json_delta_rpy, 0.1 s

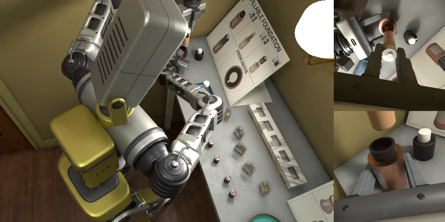R 531 246 38, 86 45 -26, 46 -89 0, 44. L 532 237 188, 1 0 -100, 100 -9 1, 23. Base. Camera -140 -389 943, 38 40 -83, 78 -63 5

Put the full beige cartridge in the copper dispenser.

{"right": {"grip": 0.31}, "left": {"position": {"x": -1.2, "y": 2.1, "z": -4.0}, "rotation": {"roll": -0.1, "pitch": 0.1, "yaw": -1.3}, "grip": 0.00}}
